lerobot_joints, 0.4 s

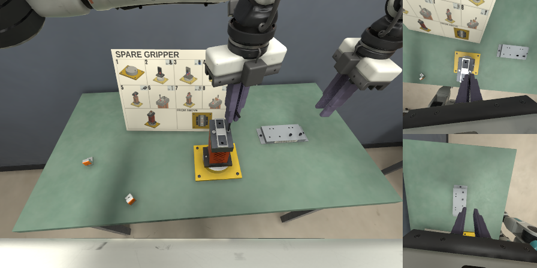R joints 102 60 -97 93 -84 92 -57, 481 -351 1011, 0 0 -100, -100 0 0, 22. L joints 107 0 -94 81 -73 89 -81, 417 -74 1053, 0 0 -100, 32 -95 0, 4. Torso joints 399. Base. Head 0 54. Camera 143 0 1358, 58 0 -81, 0 -100 0
{"right_j1.pos": 101.5, "right_j2.pos": 59.6, "right_j3.pos": -97.3, "right_j4.pos": 93.3, "right_j5.pos": -84.1, "right_j6.pos": 92.5, "right_j7.pos": -56.6, "right_grip.pos": 17, "left_j1.pos": 106.8, "left_j2.pos": -0.5, "left_j3.pos": -94.0, "left_j4.pos": 80.6, "left_j5.pos": -72.7, "left_j6.pos": 88.7, "left_j7.pos": -81.3, "left_grip.pos": 3, "t1.pos": 398.9, "forward.pos": 0.0, "left.pos": 0.0, "turn_left.pos": 0.0, "pan.pos": 0.1, "tilt.pos": 54.4}

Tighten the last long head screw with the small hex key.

{"right_j1.pos": 101.5, "right_j2.pos": 59.6, "right_j3.pos": -97.3, "right_j4.pos": 93.2, "right_j5.pos": -84.1, "right_j6.pos": 92.5, "right_j7.pos": -56.7, "right_grip.pos": 17, "left_j1.pos": 104.0, "left_j2.pos": 0.3, "left_j3.pos": -91.2, "left_j4.pos": 81.2, "left_j5.pos": -76.1, "left_j6.pos": 90.8, "left_j7.pos": -129.6, "left_grip.pos": 0, "t1.pos": 399.0, "forward.pos": 0.1, "left.pos": 0.1, "turn_left.pos": 0.0, "pan.pos": 0.1, "tilt.pos": 54.3}
